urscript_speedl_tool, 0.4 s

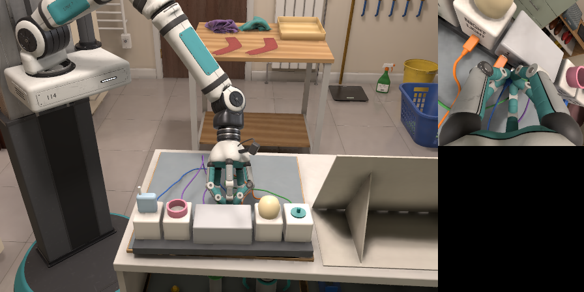R 22 648 784, 0 73 -69, -95 21 23, 13, tips 0 -15 142, 10 -4 141, 7 9 141, -5 17 143, -14 -10 144. Base. Camera 1560, 0 53 85, 100 0 0

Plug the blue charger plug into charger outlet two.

speedl(in_tool([0.007, -0.006, 0.007, 0.00, 0.00, 0.00]), a=5)
rq_move(255)
set_thumb([0.000, 0.000, 0.000])
set_index([0.000, 0.000, 0.000])
set_middle([0.000, 0.000, 0.000])
set_ring([0.000, 0.000, 0.000])
set_little([0.000, 0.000, 0.000])
set_base([0.000, 0.000, 0.000])
